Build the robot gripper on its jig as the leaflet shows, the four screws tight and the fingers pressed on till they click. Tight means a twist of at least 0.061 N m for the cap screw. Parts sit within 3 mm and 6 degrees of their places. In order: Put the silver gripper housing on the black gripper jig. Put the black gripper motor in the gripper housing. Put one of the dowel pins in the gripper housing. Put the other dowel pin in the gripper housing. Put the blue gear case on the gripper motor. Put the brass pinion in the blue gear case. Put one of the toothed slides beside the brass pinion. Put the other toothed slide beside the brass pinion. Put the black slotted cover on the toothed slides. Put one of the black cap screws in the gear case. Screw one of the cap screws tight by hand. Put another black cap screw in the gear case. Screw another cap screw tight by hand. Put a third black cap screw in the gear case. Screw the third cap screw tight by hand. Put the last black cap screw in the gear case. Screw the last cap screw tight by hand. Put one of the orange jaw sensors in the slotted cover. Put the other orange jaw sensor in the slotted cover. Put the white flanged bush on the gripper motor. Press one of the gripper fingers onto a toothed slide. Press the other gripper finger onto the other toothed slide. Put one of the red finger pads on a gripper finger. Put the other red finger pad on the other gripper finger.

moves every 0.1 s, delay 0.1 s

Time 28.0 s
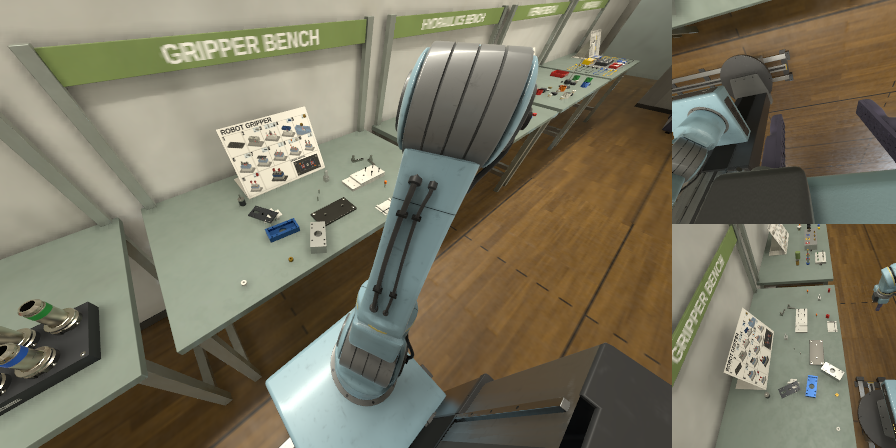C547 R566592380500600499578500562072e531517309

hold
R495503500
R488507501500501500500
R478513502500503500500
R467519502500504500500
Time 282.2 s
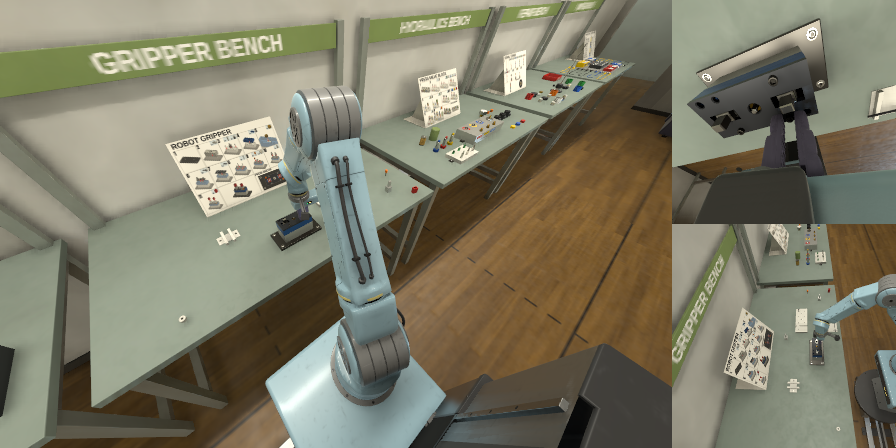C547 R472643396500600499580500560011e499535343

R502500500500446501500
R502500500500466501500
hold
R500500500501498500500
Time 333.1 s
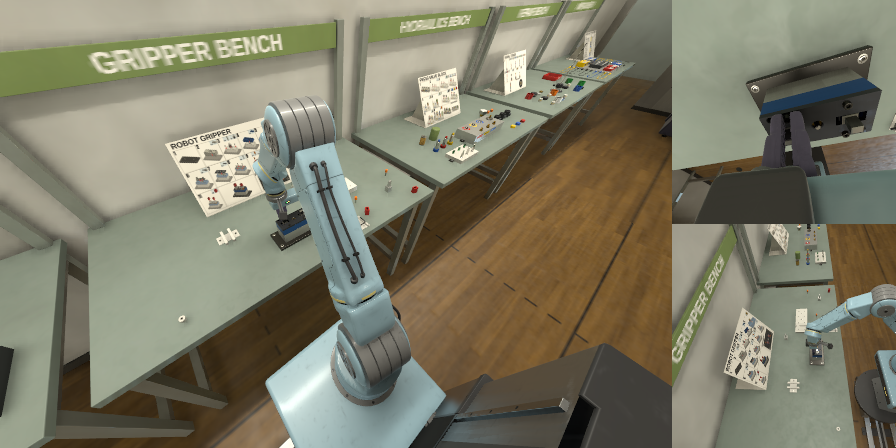C547 R453643395501600499589500546007e487538343

R499500502500559499500
R499500502500550500514
R499500500500509500505
R499500499500465500500
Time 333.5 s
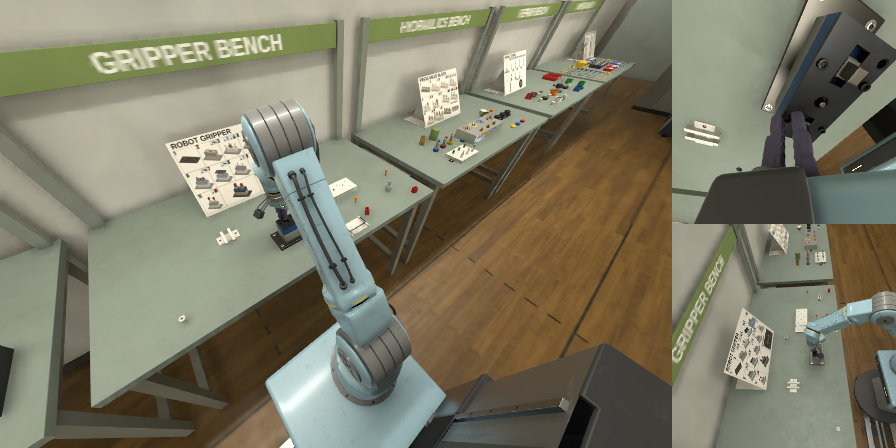C547 R453643396501600499596499473012e480539339

R500500498500445500500
R501500498500441500500
R501500497500441500500
R502500498500442500500
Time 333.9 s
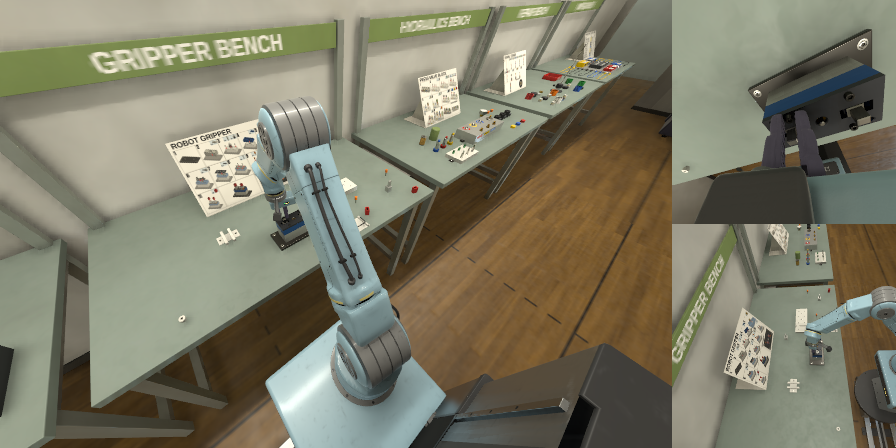C547 R453643395501600499586499551012e485538342

R502500499500441500500
R502500500500449500488
R501500501500491500500
R499500501500536500500
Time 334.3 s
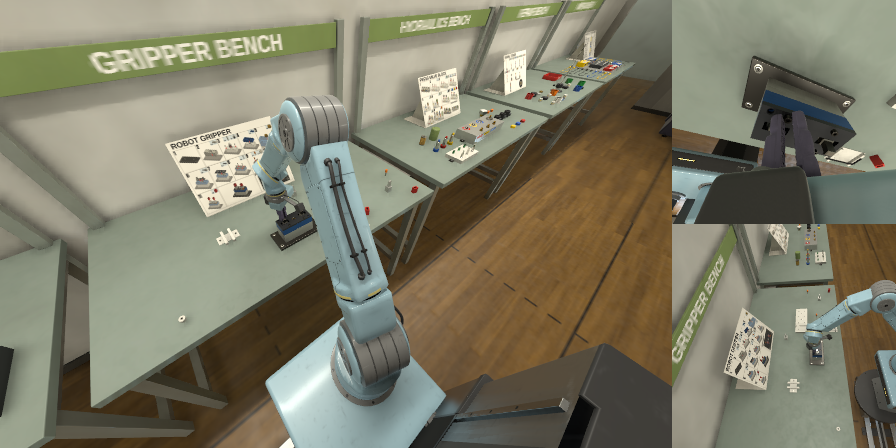C547 R454643395501600500528500596008e492538345

R498500501500556500500
R498500501500559500500
R499500501500559500500
R499500502500559500500
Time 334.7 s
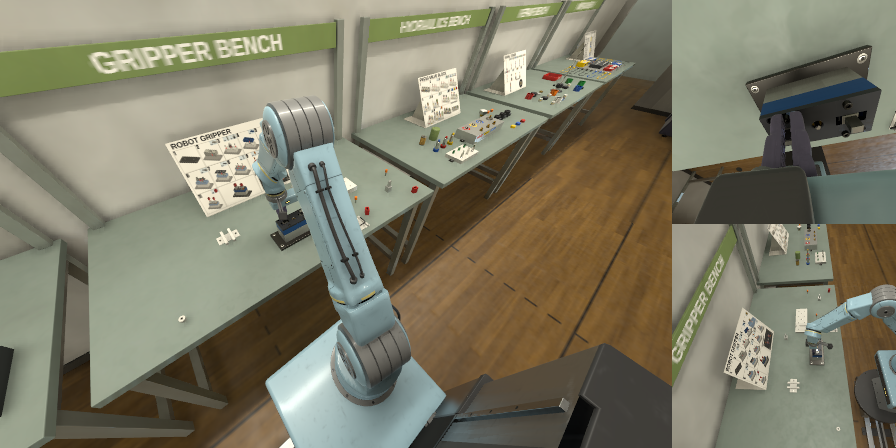C547 R453643395501600499589499545007e487538342

R499500502500558500500
R499500502500550500514
R499500500500509500504
R499500498500465500500
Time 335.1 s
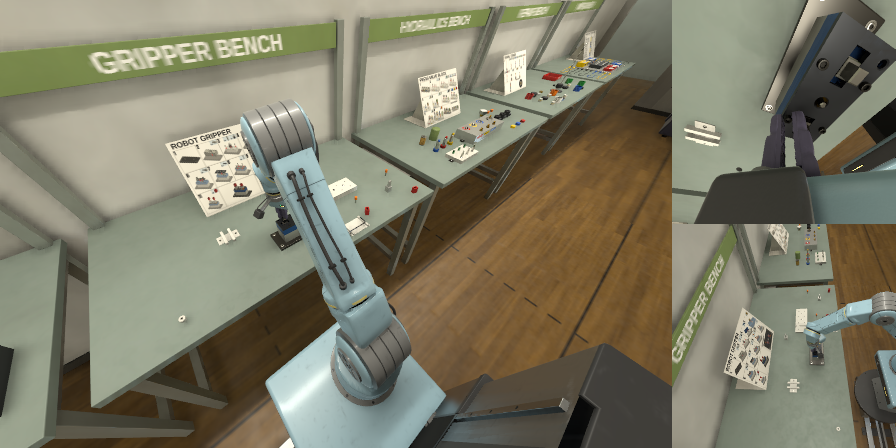C547 R453643396501600499596499473013e479539339

R500500498500444500500
R500500498500441500500
R501500498500442500500
R502500498500442500500e521499511
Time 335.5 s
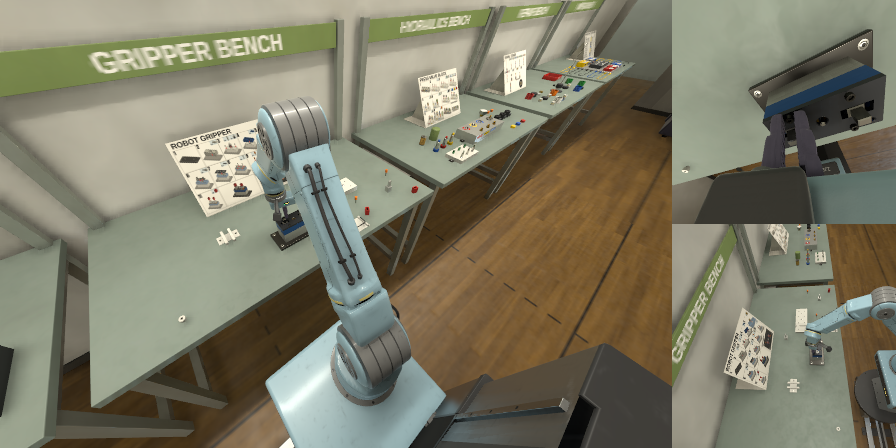C547 R453643395501600499586499551011e485538341

R503500499500442500500
R503500500500450500489
R500500500500490500500
R499500501500535500500
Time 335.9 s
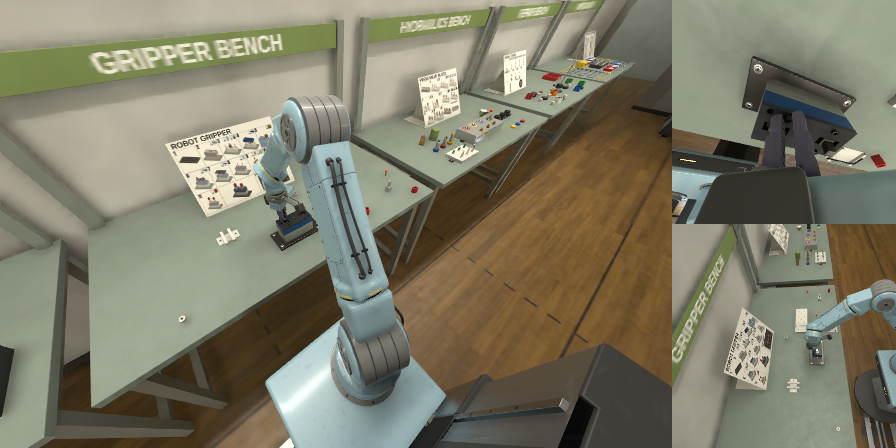C547 R454643395501600500529500596008e493539346

R498500501500555500500
R498500501500559500500
R498500501500559500500
R499500502500559500500
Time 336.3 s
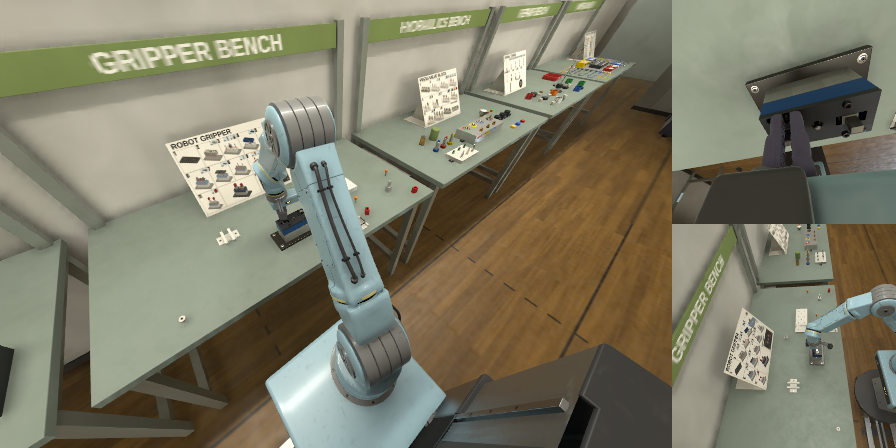C547 R453643395501600499589499546006e487538343

R499500502500559500500
R499500502500550500515
R499500500500508500505
R498500499500465500500
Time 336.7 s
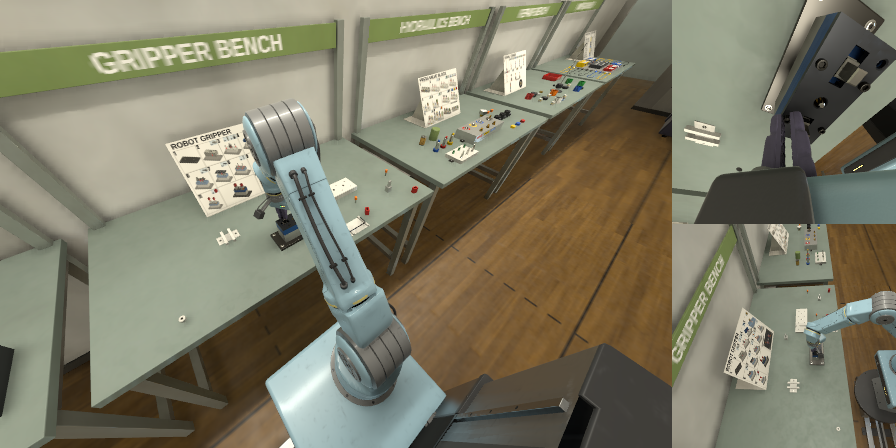C547 R453643396501600499596499473009e480539339

R500500499500445500500
R500500498500441500500
R501500497500442500500
R502500498500441500500
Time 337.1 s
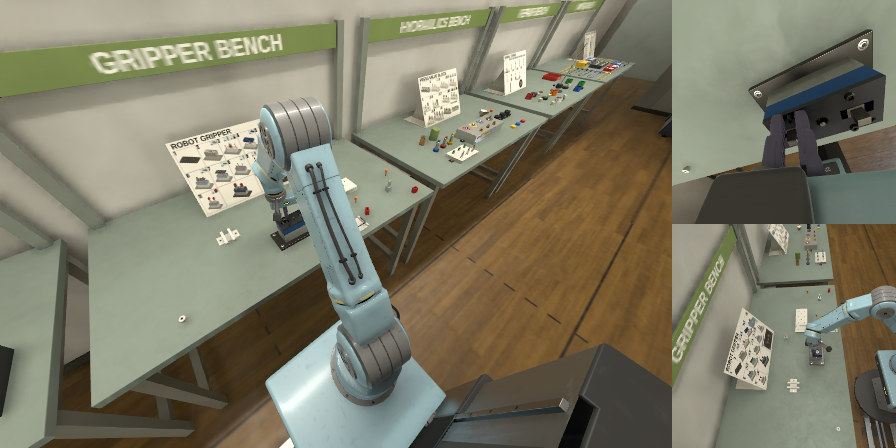C547 R453643395501600499586500551012e486539342

R503500499500442500500
R503500500500446500500
R501499500500466500500
R500500500
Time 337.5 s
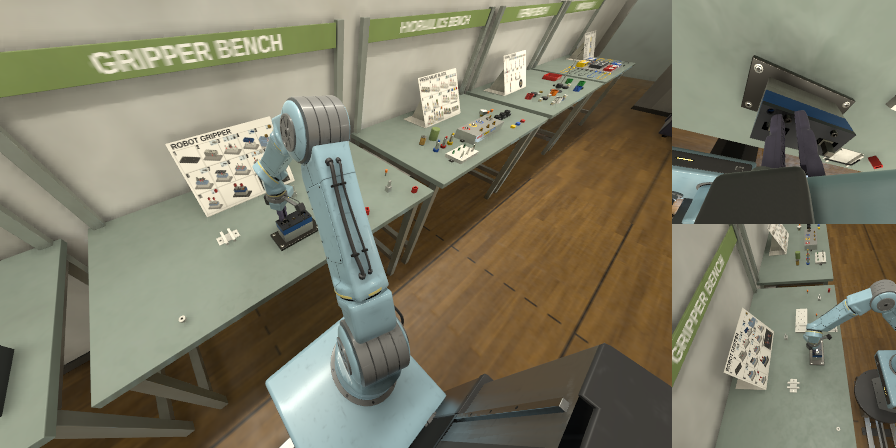C547 R454643395501600500522500598012e493539346

R500500500
hold
R500500500500504500488
R499500500500524500500
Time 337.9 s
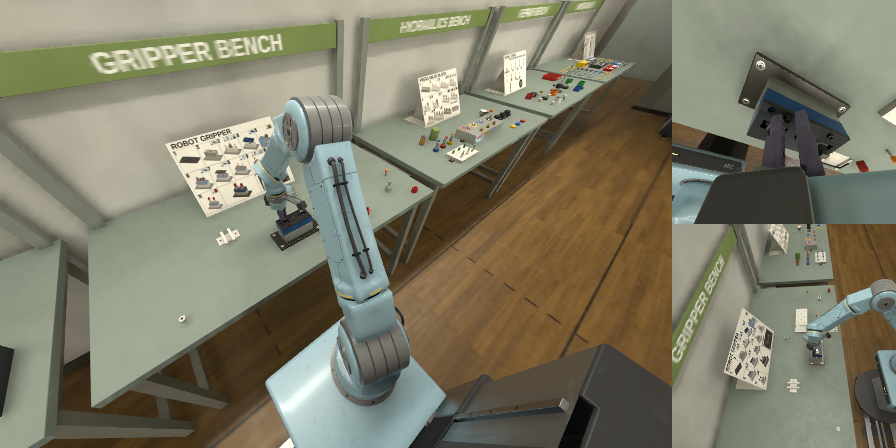C547 R454643395501600500519500598012e494539346

R499500501500547500500
R498500501500557500500
R499500501500558500500
R499500502500558500500
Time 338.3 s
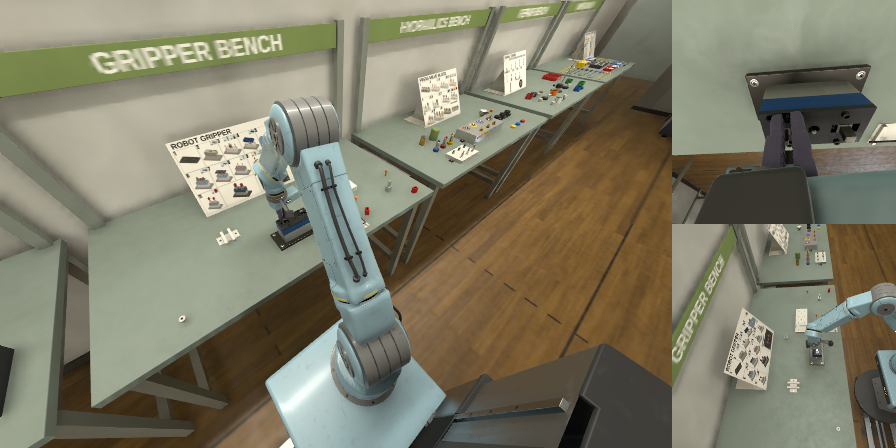C547 R453643395501600499577500564007e489538344

R499500502500558500500
R499500502500559500500
R500500502500551500515
R499500500500509500504
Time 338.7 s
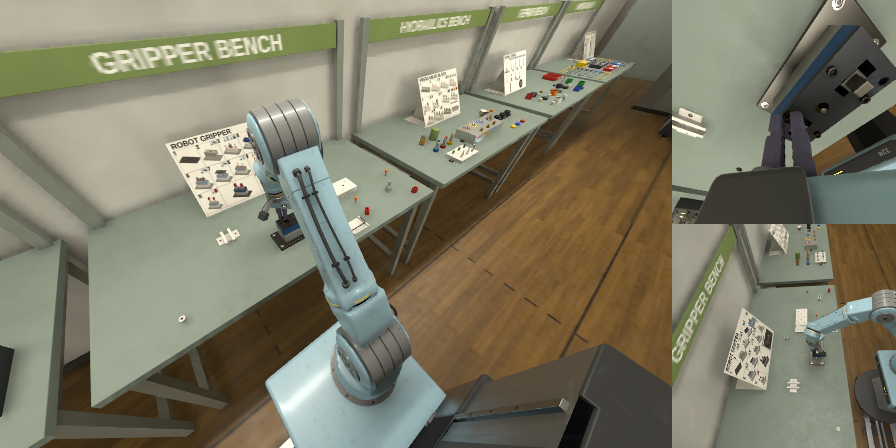C547 R453643396501600499598499482007e481539340

R498500499500465500500
R499499498500444500500
R499499497500439500500
R500500497500439500500
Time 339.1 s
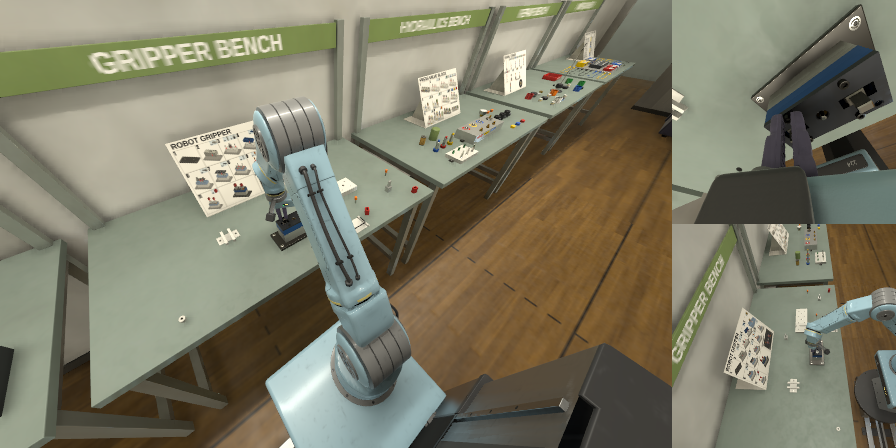C547 R453643396501600499596499529010e483539341

R502500498500440500500
R503500499500442500500
R502500500500450500489
R501500501500491500500
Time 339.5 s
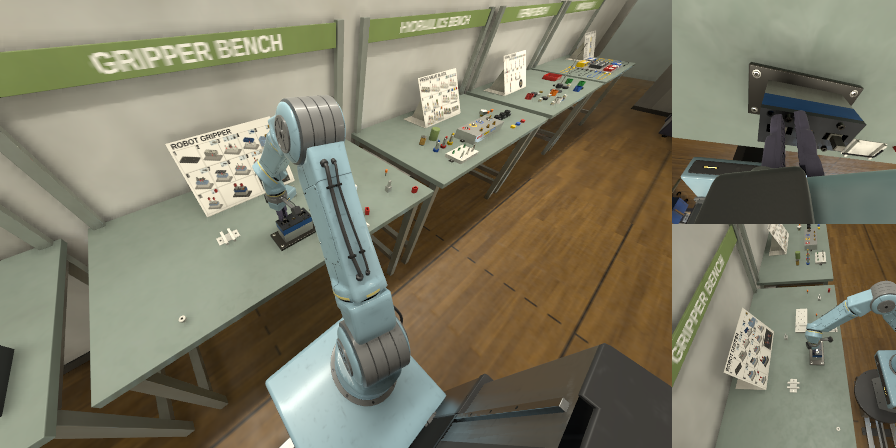C547 R454643395501600499537500593009e491538345

R499500501500535500500
R498500501500555500500
R498500501500559500500
R498500502500560500500
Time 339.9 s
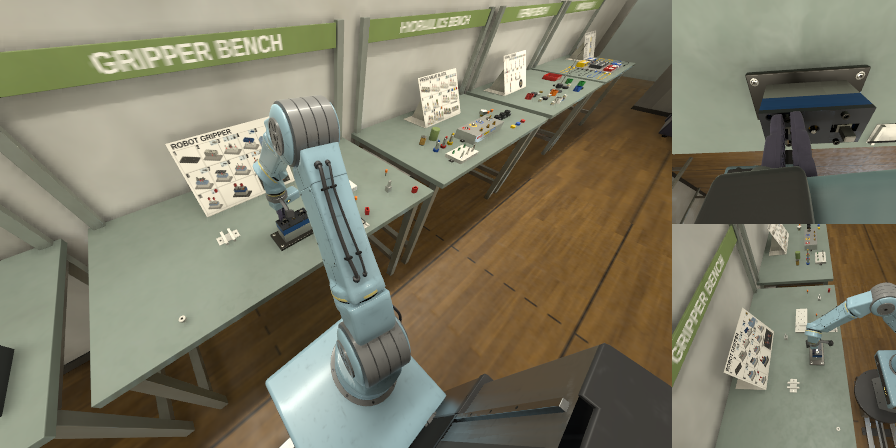C547 R454643395501600499576500564007e489538344

R499500502500559500500
R499500502500558500500
R500500502500550500514
R499500501500510500504e499501500
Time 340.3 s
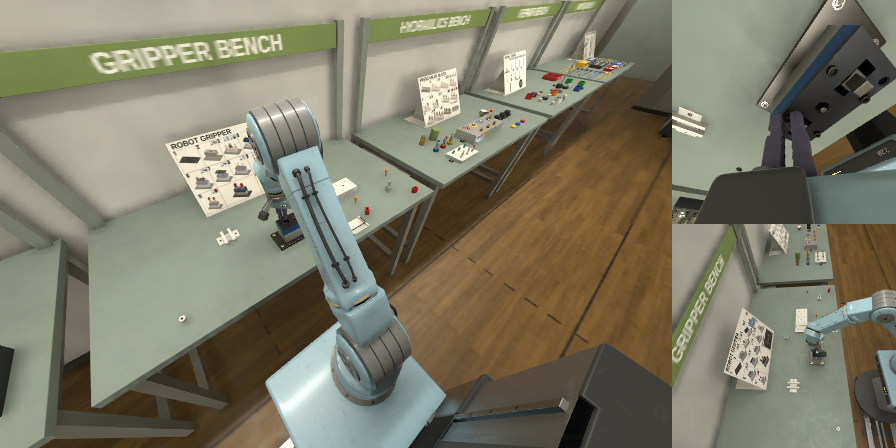C547 R453643396501600499598499482007e481539339

R499500499500466500500
R500500498500445500500
R500500497500441500500
R501500498500441500500
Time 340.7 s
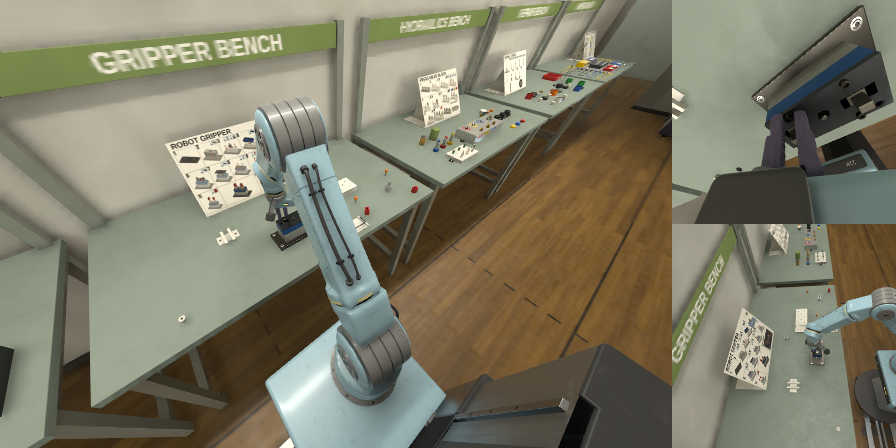C547 R453643395501600499595500530011e484538341

R502500498500441500500
R502500499500441500500
R502500500500450500489
R501500500500491500500
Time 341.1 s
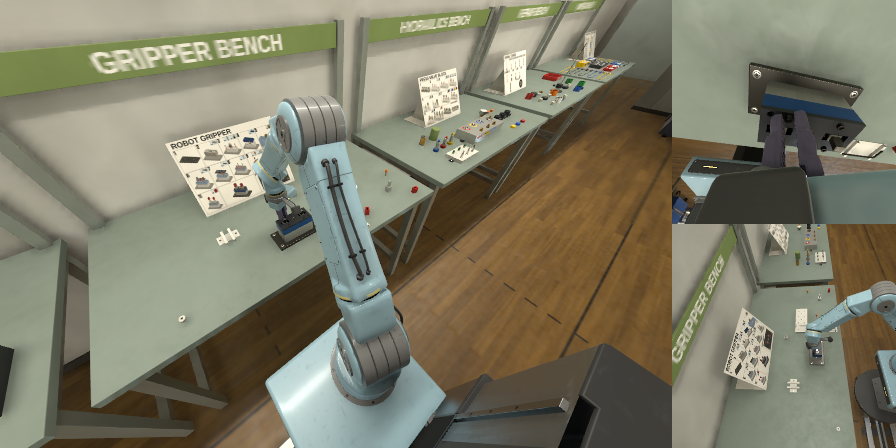C547 R454643395501600499537500593011e491538345

R500500500500535500500
R499500501500556500500
R499500501500557500500
R499500500500544500500
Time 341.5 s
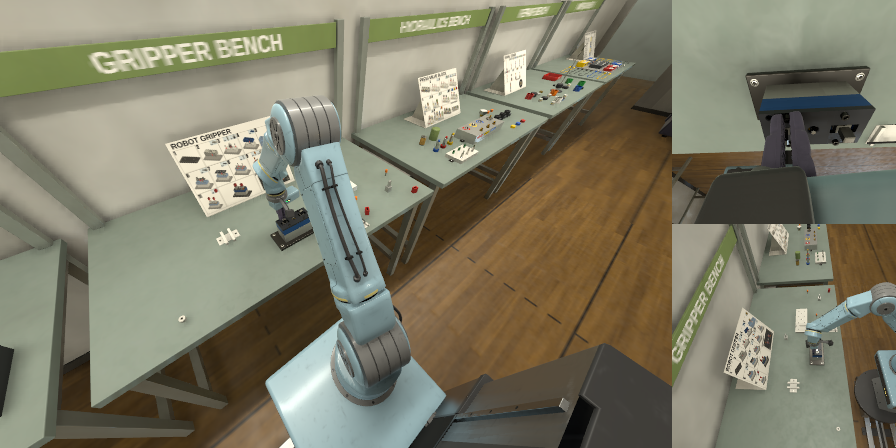C547 R453643395501600499576500565006e489538344

R499500500500528500500
R499500500500521500500
R499500500500520500500
R499500500500519500500
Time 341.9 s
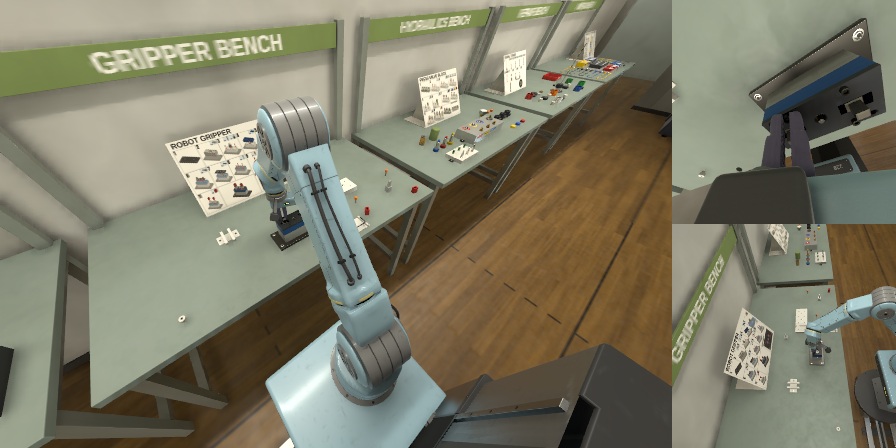C547 R453643396501600500596499526006e485538341

R499500500500522500500
R499500501500536500500
R499500501500542500515
R499500500500507500505
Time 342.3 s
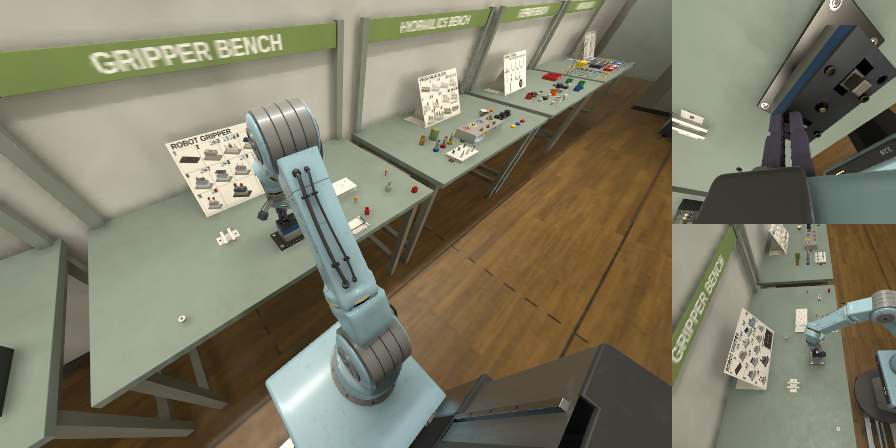C547 R453643396501600500598499482006e481539339

R498500499499465500500
R500500498499446500500
R501500498500442500500
R501500497500441501500
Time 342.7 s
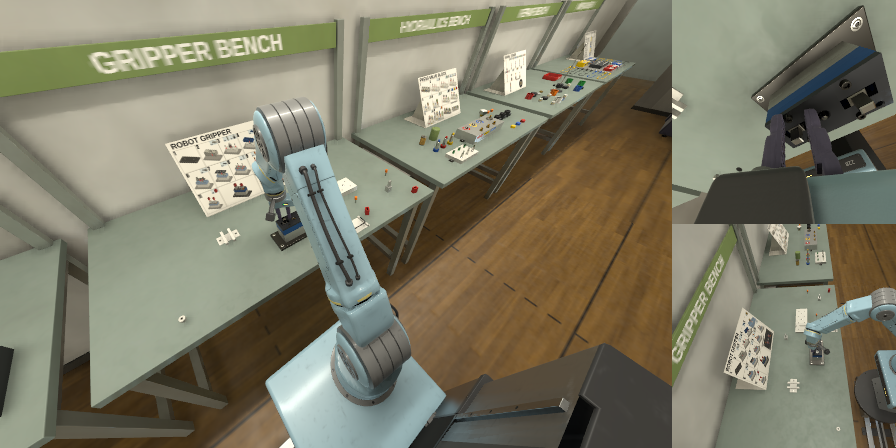C547 R453643395501600499595499530021e483539341

R502500498500441501500
R502500499500441500500
R502500500500450500489
R501500501500491500500
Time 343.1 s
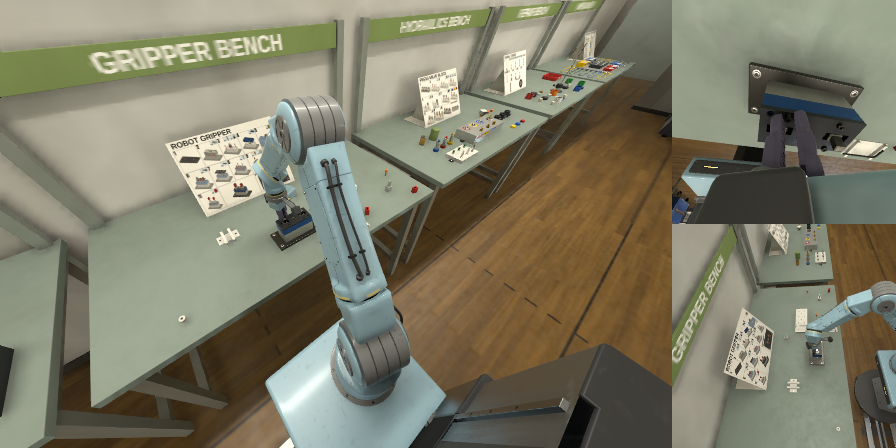C547 R454643395501600499537500593009e491538345

R499500500500535500500
R498500501501555500500
R499500501500559500500
R499500501500559500500
